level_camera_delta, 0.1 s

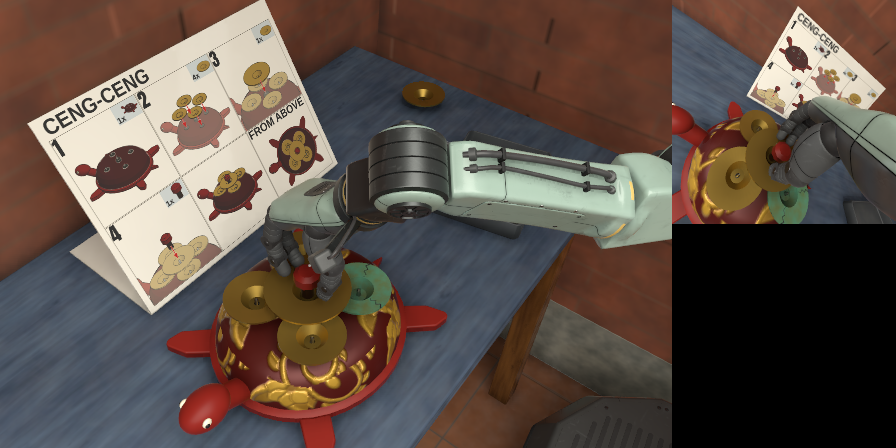R -35 613 517, -1 100 -1, -69 0 72, 43, tips 19 25 149, 31 87 150, 8 87 150, -14 49 80. Camera 741, 0 71 70, 100 0 0

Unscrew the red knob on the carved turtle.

R500500500501538499500t500500500i500500500m500500500r500500500
